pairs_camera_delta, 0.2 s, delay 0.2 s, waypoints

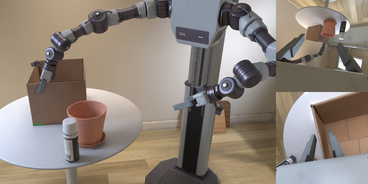R -530 -5 1600, -44 84 31, -18 -43 89, 36. L 193 46 1256, -68 27 68, -62 28 -73, 104. Camera 905, 3 -91 -42

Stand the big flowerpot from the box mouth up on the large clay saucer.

R: position x=+2 y=-7 z=-3 rotation rx=-0.3 ry=-0.3 rz=+0.1 grip=+5 | L: position x=+1 y=-1 z=+0
